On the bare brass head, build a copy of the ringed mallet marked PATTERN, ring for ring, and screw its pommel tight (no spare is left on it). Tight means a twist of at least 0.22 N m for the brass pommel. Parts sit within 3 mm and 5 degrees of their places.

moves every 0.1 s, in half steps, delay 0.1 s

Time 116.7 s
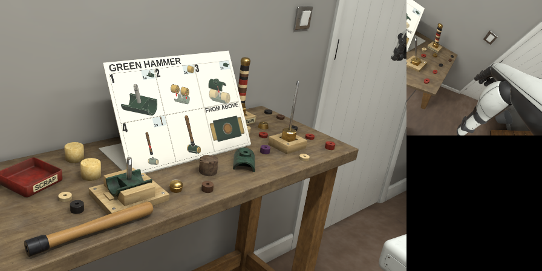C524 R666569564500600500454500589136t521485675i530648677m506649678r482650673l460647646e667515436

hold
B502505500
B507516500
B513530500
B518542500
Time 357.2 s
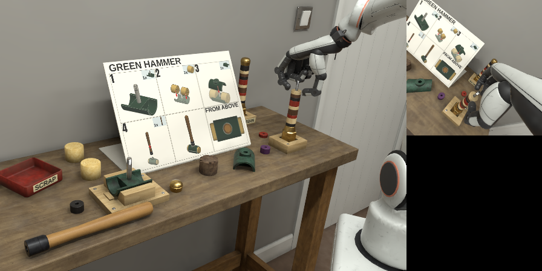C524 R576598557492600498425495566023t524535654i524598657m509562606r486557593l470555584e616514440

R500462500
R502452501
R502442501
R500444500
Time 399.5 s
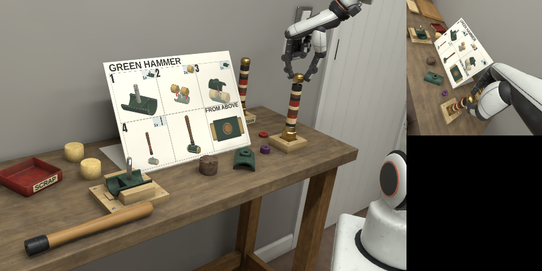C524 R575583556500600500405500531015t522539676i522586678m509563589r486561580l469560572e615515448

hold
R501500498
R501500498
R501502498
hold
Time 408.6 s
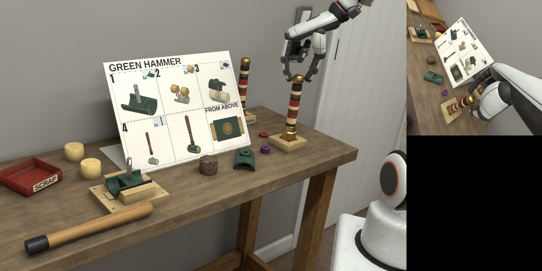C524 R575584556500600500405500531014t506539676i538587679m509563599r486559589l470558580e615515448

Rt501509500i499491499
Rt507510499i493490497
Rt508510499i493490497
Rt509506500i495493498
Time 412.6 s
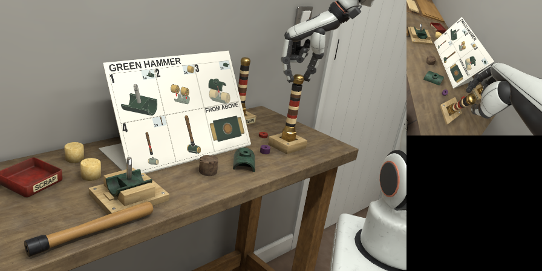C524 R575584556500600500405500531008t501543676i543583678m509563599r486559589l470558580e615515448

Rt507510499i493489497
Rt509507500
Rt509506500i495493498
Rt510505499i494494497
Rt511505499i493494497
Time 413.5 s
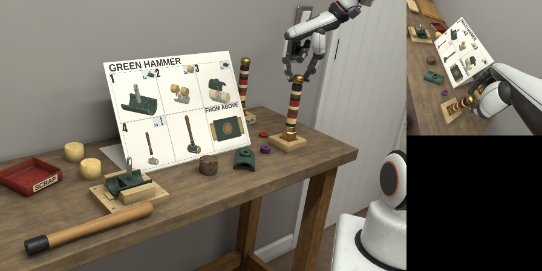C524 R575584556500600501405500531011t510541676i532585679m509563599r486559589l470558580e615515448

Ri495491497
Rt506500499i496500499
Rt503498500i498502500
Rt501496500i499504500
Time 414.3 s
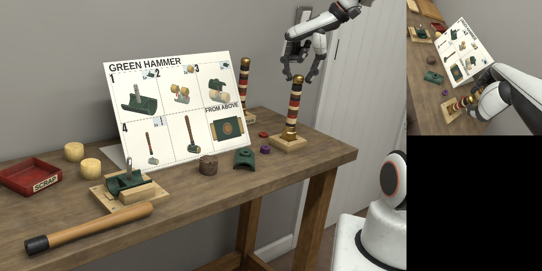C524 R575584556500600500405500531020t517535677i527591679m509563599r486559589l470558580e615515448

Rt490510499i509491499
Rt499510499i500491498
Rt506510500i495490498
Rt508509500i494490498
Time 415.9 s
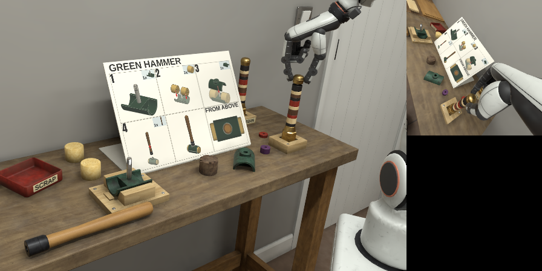C524 R575585556500600500405500531016t521538677i522588679m509563599r486559589l470558580e615515448

Rt493499500i507501500
Rt486503500i514497500
Rt482508500i517492500
Rt487510500i513490500
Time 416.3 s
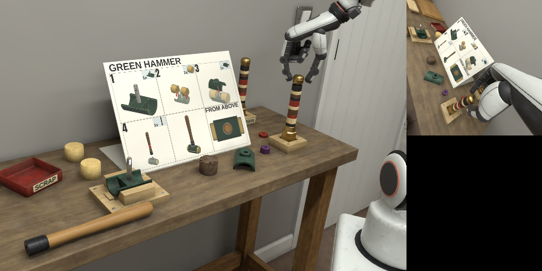C524 R575584556500600500405500531019t513536676i531590678m509563599r486559589l470558580e615515448

Rt495510500i504491500
Rt504510500i496491499
Rt508510499i493490497
Rt509507500i494492498
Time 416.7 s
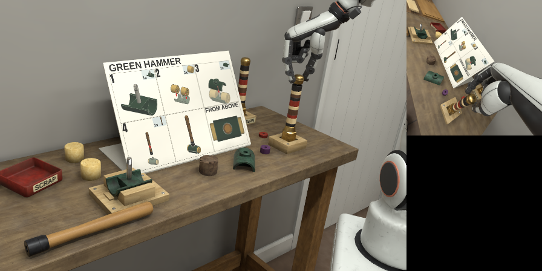C524 R575584556500600500405500531003t502547677i541579678m509563599r486559589l470558580e615515448

Rt509506500
Ri495493497
Rt509506500
Rt510506499i495493497
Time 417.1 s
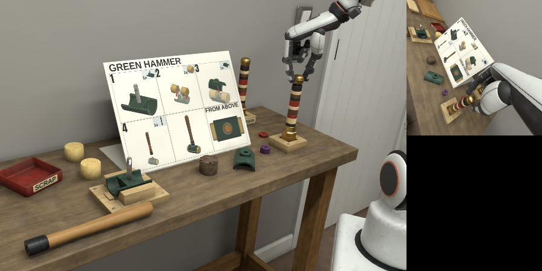C524 R575584556500600500405500531004t503546677i539580679m509563599r486559589l470558580e615515448

Rt510506499i495493497
Rt511506499i495493497
Ri495492497
Ri496492497
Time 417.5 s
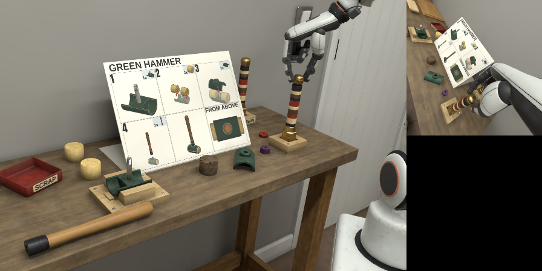C524 R575585556500600500405500531008t506543677i536583679m509563599r486559589l470558580e615515448

Rt501500499i499500499
Rt499498499i502502499
Rt498497499i502503499
Rt497499500i503501500
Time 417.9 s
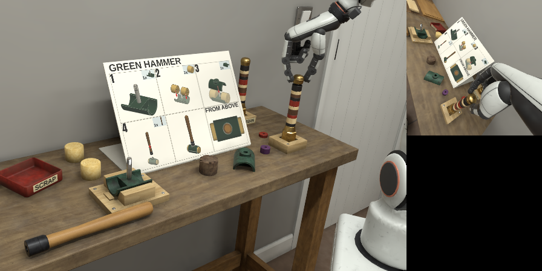C524 R575585556500600500405500531012t508540676i535585678m509563599r486559589l470558580e615515448

Rt495502500i504498500
Rt494505500i506496500
Rt495505500i505495500
Rt499505500i502495500
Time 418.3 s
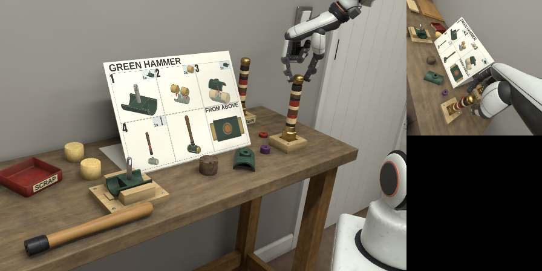C524 R575584556500600500405500531011t502541676i540584678m509563599r486559589l470558580e615515448

Rt504507500i497493499
Rt508509500i494490498
Rt508509499i494491497
Rt508506500i495493498
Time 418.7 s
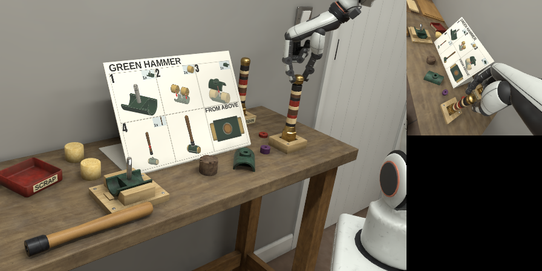C524 R575584556500600501405500531002t503547676i541578678m509563599r486559589l470558580e615515448

hold
Rt508506500
R498500499
Ri497493497
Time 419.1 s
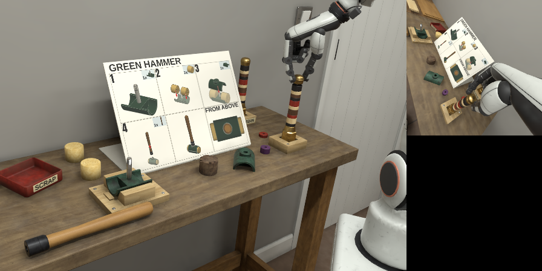C524 R575584556500600501405500531003t504546677i539579679m509563599r486559589l470558580e615515448

hold
hold
Rt508506500i496493498
hold
Rt504506499i498494498
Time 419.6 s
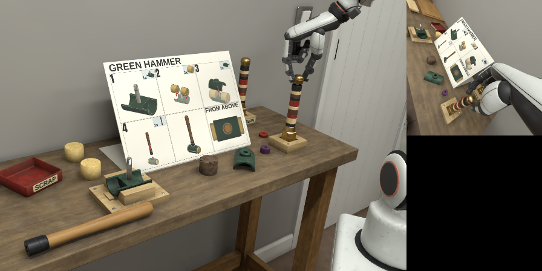C524 R575584556500600501405500531003t504546677i539579678m509563599r486559589l470558580e615515448

Rt499502499i502499499
Rt496499499i504502499
Rt498497500i501505500
Rt505493500i494508500
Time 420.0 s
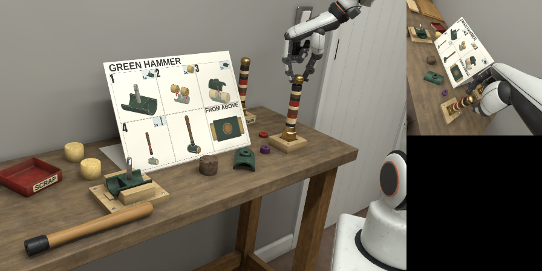C524 R575585556500600500405500531005t502545676i541580678m509563599r486559589l470558580e615515448

Rt514491500i487509500
Rt518492500i484507500
Rt498501500i501499500
Rt501502500i498503500m500499504r500499502l500499501
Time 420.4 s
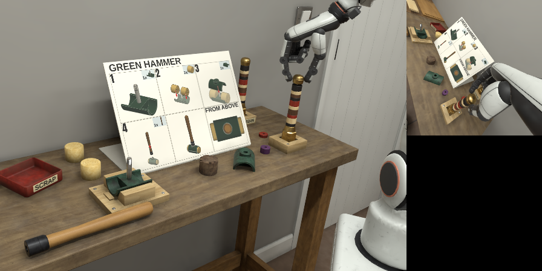C524 R575585556500600500405500531019t515536676i528590678m509563599r486559589l470558580e615515448

Rt506502500i494505500m500499507r500498505l500498504
Ri491505500l500498504
Rt505503500i495498500l501498503
Rt501502500i498496500
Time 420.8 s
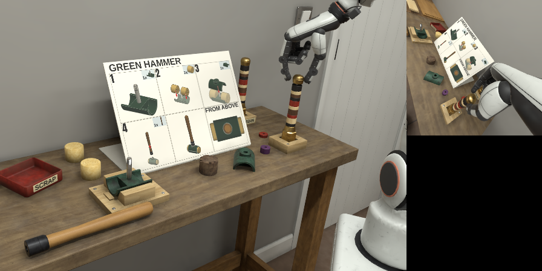C524 R575585556500600500405500531020t520537677i523595678m509562605r486557593l469556583e615515448

Ri500495500
Ri501494500
Ri501494500
Rt501503499i500498499
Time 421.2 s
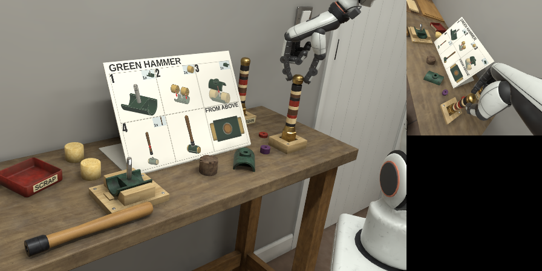C524 R575585556500600500405500531016t521538677i522589679m509562606r486557594l470555584e615515448

Rt501508498i500496498m500500498r500500499l500501499
R501500498t502512497i501492497m500499495r500500496l500500496
Rt501511498l501500496
Rm500500495r500500496l501501496
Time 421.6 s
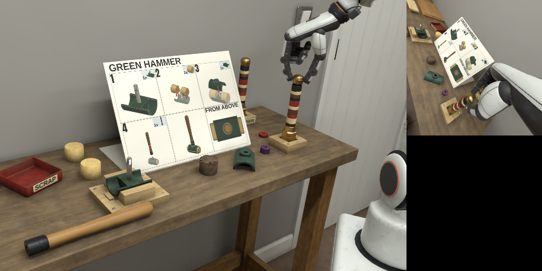C524 R575585556500600500405500531014t521539676i522588678m509561602r486557591l470555582e615515448

Rm500500495r500500496l501501496
Rm500500495r499500496
Rm500500496r499501496l500501497
Rm500500496r500501496l500501497
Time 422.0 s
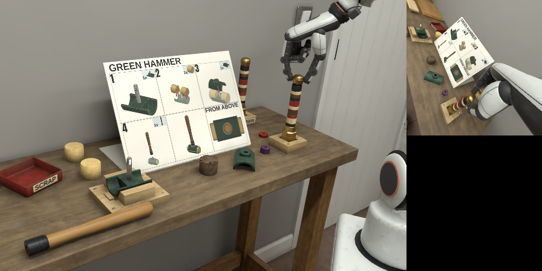C524 R575585556500600500405500531014t521539677i522588678m510561596r486557586l471556577e615515448

Rm500500496r500501496l500501497
Rm500500496r500501497l500501497
hold
Rm499502498r499502498l500501499
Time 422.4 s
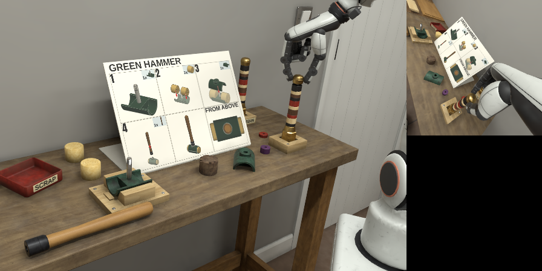C524 R575585556500600500405500531014t521539677i522588678m510562591r486558581l470558573e615515448

hold
hold
Rm500501499r500502499
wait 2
Rt501504499i501496499m500499502r500499502l500500501
Rt500496500i500504500m500499504r500498503l500499502
Rt498495500i502504500m500499504r500498504l501499503
Rt491498500i509502500m500500504r500499503l501499503
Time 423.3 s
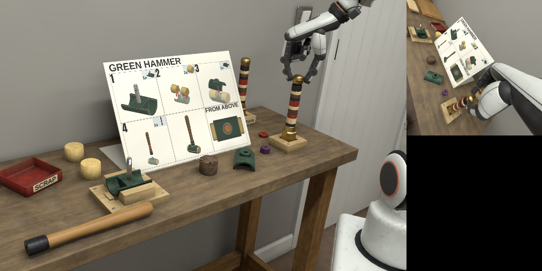C524 R575585556500600500405500531017t521538677i522590678m509563591r486560582l469559574e615515448

Rt483504500i515496500m500500503r500500503
Rt482510500i517491500m500500503l500500502
Rt488511500i511491500r500500502
Rt498510500i503491499m500500502l501500502
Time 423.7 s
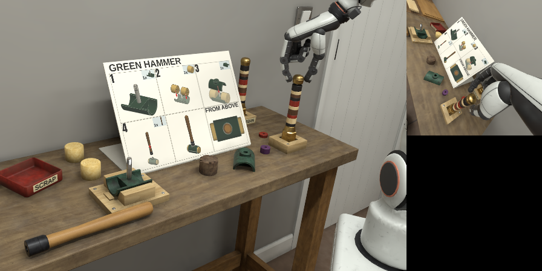C524 R575585556500600500405500531014t504540677i539587678m509563596r486559585l469558577e615515448

Rt505510499i495491498
Rt508509499i493490497r500500501
Rt509505500i495494498m500500501
Ri496495498
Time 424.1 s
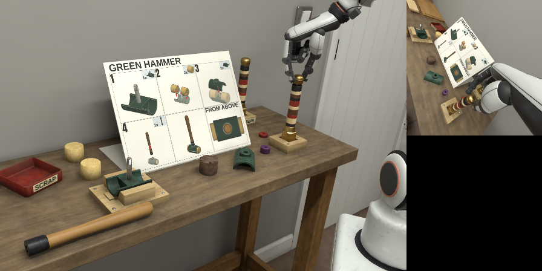C524 R575585556500600500405500531001t501549676i540579677m509563597r486559587l470558579e615515448

Rt511504500i495496498r500500501l500500501
Rt512504499i493496498
Rt513504498i492496497
Rt514505498i492495497m500500501
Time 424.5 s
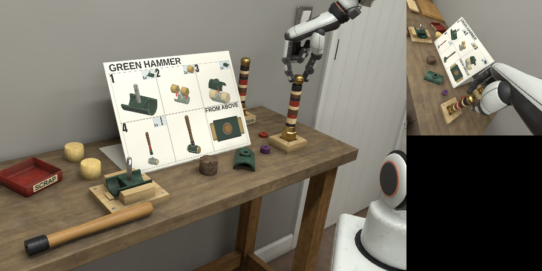C524 R575585556500600501405500531005t505546677i536582678m509563598r486559588l470557580e615515448

Rt514507498i492494497
Rt512508498i493493498
Rt510509498i495492498
Rt504499500i497502500
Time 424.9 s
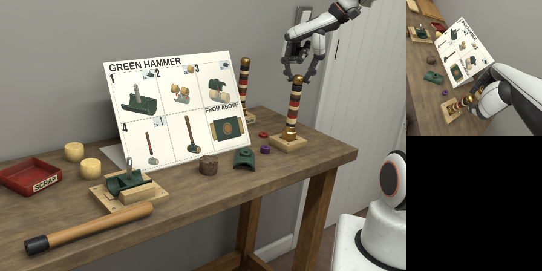C524 R575585556500600500405500531013t516540677i525587678m509563599r486559588l470557580e615515448

Rt502496500i499505500
Rt500495500i501505500
Rt495498500i506503500
Rt487502500i513498500
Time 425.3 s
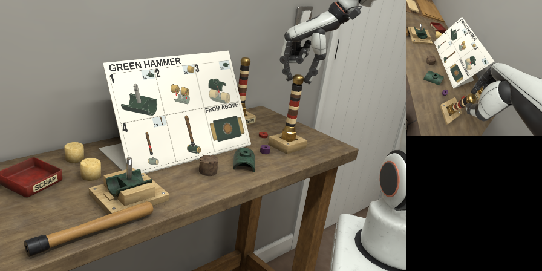C524 R575585556500600501405500531020t520536677i522591678m509563599r486559588l470557580e615515448

Rt482508500i517493500
Rt484510500i514490500
Rt494510499i506491499
Rt503510499i498491498
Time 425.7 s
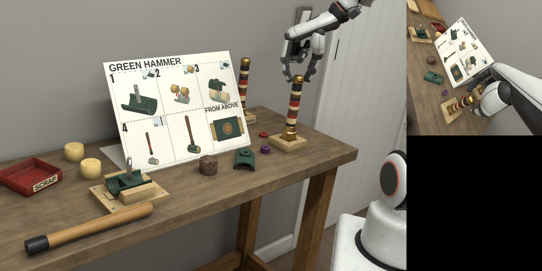C524 R575585556500600500405500531011t501542677i541586678m509563599r486559588l470557580e615515448

Rt508510499i494490497
Rt509506500
Rt509505500i495494498
Rt509504500i494495498
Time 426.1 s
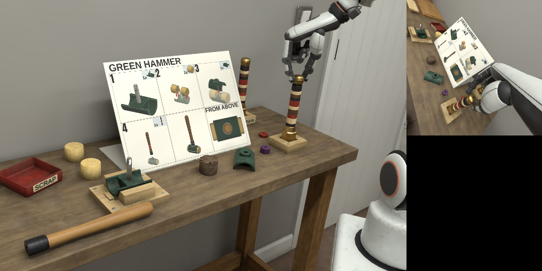C524 R575585556500600500405500531001t502549677i540579677m509563599r486559588l470557580e615515448

Rt511504499i493496498r500499501
Rt513504499i493496498
Rt514505498i492496497
Rt514506498i492495497
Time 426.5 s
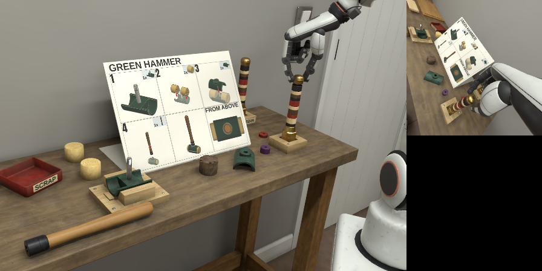C524 R575585556500600501405500531008t506544677i534583678m509563599r486558589l470557580e615515448

Rt514508498i493493497
Rt512509498i495492498
Rt506500500i496502500
Rt503498500i498504500
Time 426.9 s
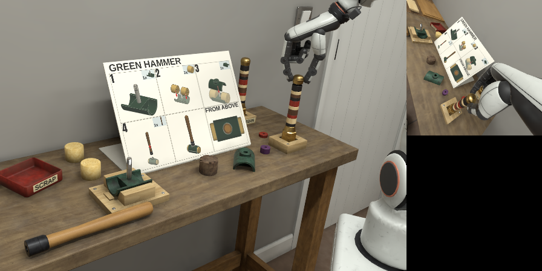C524 R575585556500600500405500531014t518539677i524587678m509563599r486558589l470557580e615515448

Rt501496500i499505500
Rt497497500i503504500
Rt489500500i510500500
Rt483506500i516495500
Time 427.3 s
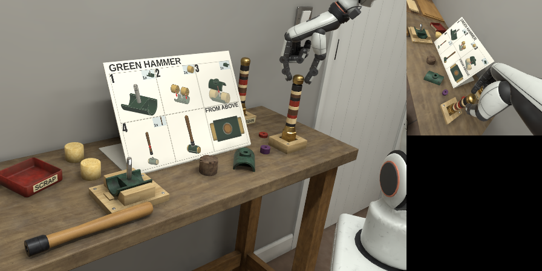C524 R575585556500600500405500531021t520536677i523592678m509563599r486558589l470557580e615515448

Rt482510500i516490500
Rt490510499i509490499
Rt500510499i501491499
Rt507510499i495491498
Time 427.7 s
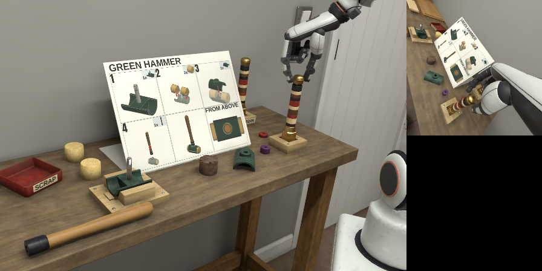C524 R575585556500600500405500531007t499544677i543583678m509563599r486558589l470557580e615515448

Rt509509500i494491498
Rt509505500i495494498
Rt509505500i495495498
Rt510504499i494495497
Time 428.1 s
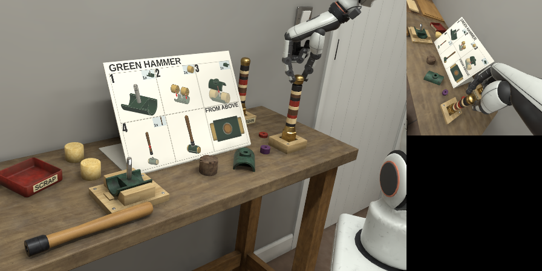C524 R575585556500600500405500531002t502548677i539579678m509563599r486558589l470557580e615515448

Rt512504499i493496497
Rt513505498i492496497
Rt514506498i492495497
Rt514507498i492494497
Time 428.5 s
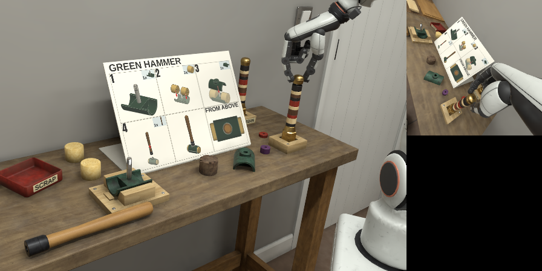C524 R575585556500600500405500531009t508543677i533585678m509563599r486558589l470557580e615515448

Rt513509498i494492498
Rt510510498i496491498
Rt504499500i498502500
Rt501495500i500505500
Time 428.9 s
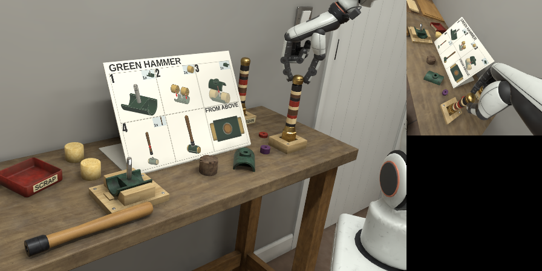C524 R575585556500600501405500531014t520540677i523588678m509563599r486558589l470557580e615515448

Rt499495500i501505500
Rt493498500i507502500
Rt485504500i514497500
Rt481509500i517492500
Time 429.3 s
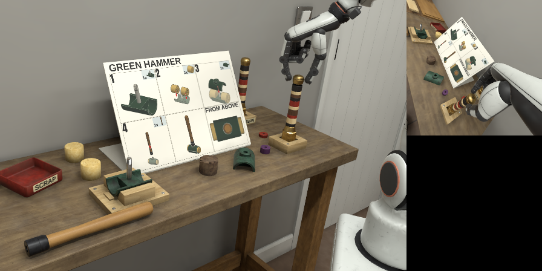C524 R575585556500600500405500531022t518535677i525593678m509563599r486558589l470557580e615515448

Rt486511499i512490499
Rt496510499i504491499
Rt504510499i497491498
Rt508510500i494490498
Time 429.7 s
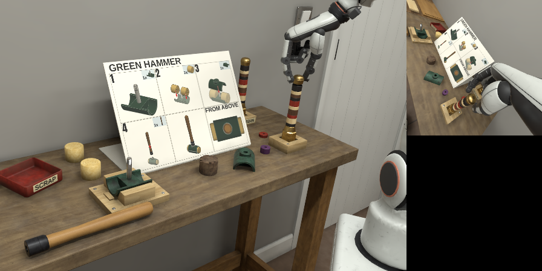C524 R575585556500600500405500531005t500546676i542582678m509563599r486558589l470557580e615515448

Rt509506500i495493498
Rt509505500i495494498
Rt510504500i494495498
Rt511505499i493495497
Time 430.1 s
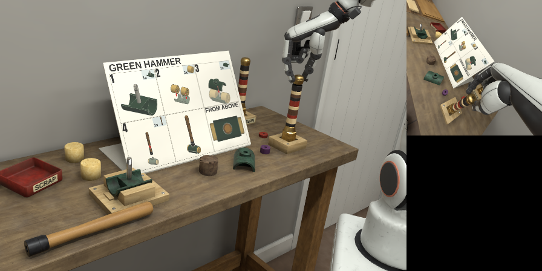C524 R575585556500600501405500531003t502547677i539580678m509563599r486558589l470557580e615515448

Rt512505498i492495497
Rt513505498i492495497
Rt513507498i492494497
Rt512508498i493493498
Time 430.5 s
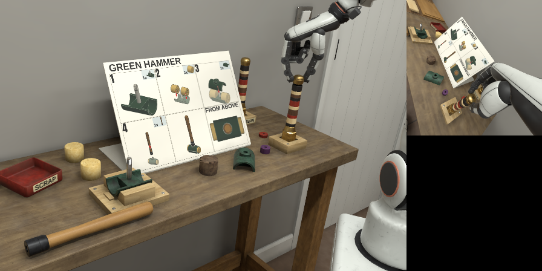C524 R575585556500600500405500531011t510542677i531585678m509563599r486558589l470557580e615515448

Rt510509498i495492498
Rt505499500i497502500
Rt502496500i499504500
Rt500495500i500505500
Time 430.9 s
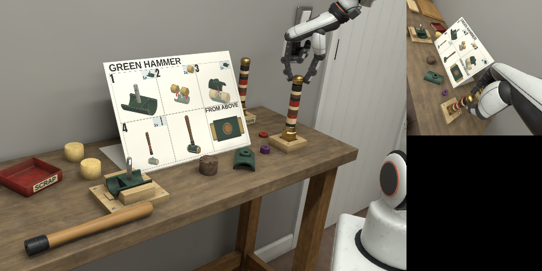C524 R575585556500600500405500531015t520539677i522588678m509563599r486558589l470557580e615515448

Rt495497500i504503500
Rt488502500i511499500
Rt483507500i517494500
Rt484510499i516491499
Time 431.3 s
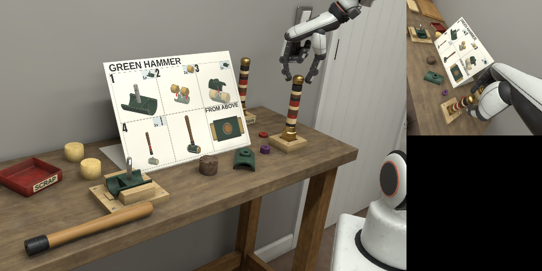C524 R575585556500600500405500531021t514535677i528592678m509563599r486558589l470557580e615515448

Rt492510499i508491499
Rt501510500i499491499
Rt507510499i494490498
Rt508509499i494491498
